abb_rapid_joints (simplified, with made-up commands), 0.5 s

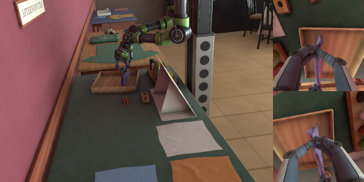R joints -19 -24 109 -26 -54 -136, 355 -166 134, -2 0 -100, -97 26 2, 0, tips 0 -18 144, 12 -4 144, -12 -2 145. L joints -37 -8 97 -17 -53 -152, 403 7 134, -2 1 -100, 96 -26 -2, 0, tips 0 1 143, 12 -9 146, -12 -9 146. Torso joints 840. Base. Camera 450 1635 743, -7 -90 -42, -99 11 -7
T_ROB_R: MoveAbsJ [-19.1,-23.7,109.1,-25.8,-54.3,-136.5], v10, fine, tool0;
T_ROB_R: g_MoveTo 0.0;
T_ROB_R: Set_thumb [0.0,-17.7,143.8];
T_ROB_R: Set_index [11.5,-3.8,144.5];
T_ROB_R: Set_middle [-11.5,-1.7,144.8];
T_ROB_L: MoveAbsJ [-37.3,-8.3,96.8,-17.2,-53.1,-152.0], v10, fine, tool0;
T_ROB_L: g_MoveTo 0.0;
T_ROB_L: Set_thumb [0.0,1.4,143.0];
T_ROB_L: Set_index [11.5,-8.8,146.5];
T_ROB_L: Set_middle [-11.5,-8.7,145.9];
Set_torso [840.4];
Set_base [0.0,0.0,0.0];

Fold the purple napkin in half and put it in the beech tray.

T_ROB_R: MoveAbsJ [-15.4,-18.5,101.3,-24.6,-50.3,-139.2], v80, fine, tool0;
T_ROB_R: g_MoveTo 0.4;
T_ROB_R: Set_thumb [0.0,-6.6,140.0];
T_ROB_R: Set_index [11.5,-11.2,140.4];
T_ROB_R: Set_middle [-11.5,-9.7,140.8];
T_ROB_L: MoveAbsJ [-34.9,-3.1,87.4,-16.5,-48.3,-153.4], v80, fine, tool0;
T_ROB_L: g_MoveTo 0.6;
T_ROB_L: Set_thumb [0.0,-9.0,137.6];
T_ROB_L: Set_index [11.5,2.6,141.5];
T_ROB_L: Set_middle [-11.5,1.6,141.8];
Set_base [-0.1,0.0,0.0];
